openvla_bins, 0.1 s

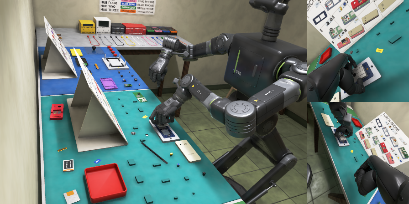R 27 -91 1317, -11 88 47, -53 34 -77, 0, tips 21 44 80, 17 48 125, 6 43 75, -10 40 66, -22 39 60. L 37 101 1130, -10 88 46, 92 -9 37, 22, tips 17 -20 107, 17 -72 108, 6 -43 69, -10 -41 61, -21 -40 55. Base. Camera 634, 12 -88 -47

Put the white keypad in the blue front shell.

128 128 128 128 128 128 0 128 128 128 128 128 128 128 128 128 128 128 128 128 128 128 128 128 128 128 128 128 19 128 128 128 128 128 128 128 128 128 128 128 128 128 128 128 128 128 128
